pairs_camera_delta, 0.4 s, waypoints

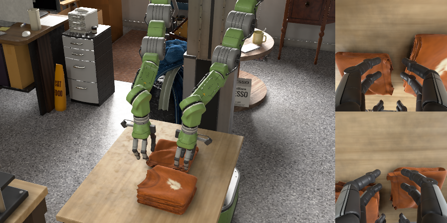R -89 165 1612, 7 86 50, 33 -50 80, 44, tips 18 -30 147, 18 30 147, -18 30 146, -18 -30 147. L 65 193 1566, -9 83 55, -33 50 -80, 45, tips 18 31 146, 18 -30 146, -18 -30 147, -18 30 147. Base. Camera 1024, 1 -86 -50

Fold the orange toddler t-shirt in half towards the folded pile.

R: position x=+8 y=-51 z=-5 rotation rx=+0.2 ry=+0.0 rz=+0.0 grip=+1 thumb thumb_x=+0 thumb_y=-1 thumb_z=+0 index index_x=+0 index_y=+0 index_z=+0 middle middle_x=+0 middle_y=+0 middle_z=+0 ring ring_x=+0 ring_y=-1 ring_z=+0 | L: position x=+9 y=-50 z=-4 rotation rx=+0.2 ry=+0.0 rz=+0.0 grip=+2 thumb thumb_x=+0 thumb_y=+0 thumb_z=+0 index index_x=+0 index_y=-1 index_z=+0 middle middle_x=+0 middle_y=+0 middle_z=+0 ring ring_x=+0 ring_y=+0 ring_z=+0 | base forward=+0 left=+0 turn_left=+0.0
